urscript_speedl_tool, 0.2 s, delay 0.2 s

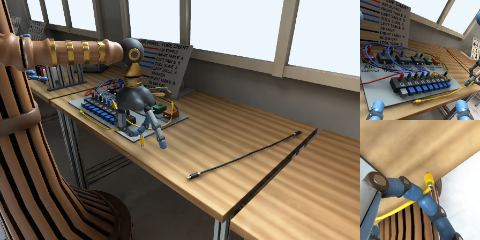R -149 435 780, 1 100 0, -65 0 -76, 0, tips 0 -8 165, 121 0 175, 0 10 165, -121 0 175. L -665 261 1171, 98 -2 19, 5 -95 -32, 195, tips 0 110 179, 110 0 179, 0 -109 179, -109 0 179. Camera 505, 0 44 90, 100 0 0

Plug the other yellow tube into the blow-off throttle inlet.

speedl(in_tool([0.150, 0.008, -0.080, 0.00, 0.00, 0.00]), a=5) # right
rq_move(255) # right
set_thumb([0.000, 0.000, 0.000]) # right
set_index([0.000, 0.000, 0.000]) # right
set_middle([0.000, 0.000, 0.000]) # right
set_ring([0.000, 0.000, 0.000]) # right
speedl(in_tool([0.000, 0.000, 0.000, 0.00, 0.00, 0.00]), a=5) # left
rq_move(0) # left
set_thumb([0.000, 0.000, 0.000]) # left
set_index([0.000, 0.000, 0.000]) # left
set_middle([0.000, 0.000, 0.000]) # left
set_ring([0.000, 0.000, 0.000]) # left
